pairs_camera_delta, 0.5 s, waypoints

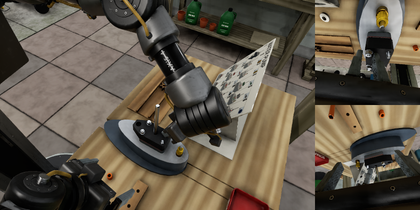R -112 173 467, 31 16 94, -80 -49 35, 110. L 37 79 614, -39 30 87, -68 55 -49, 22. Base. Camera 1468, 5 -63 -77

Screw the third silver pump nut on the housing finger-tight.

R: position x=+0 y=+0 z=+0 | L: position x=+0 y=+1 z=+0 rotation rx=+2.2 ry=-22.8 rz=-28.1 | base forward=+0 left=+0 turn_left=+0.0
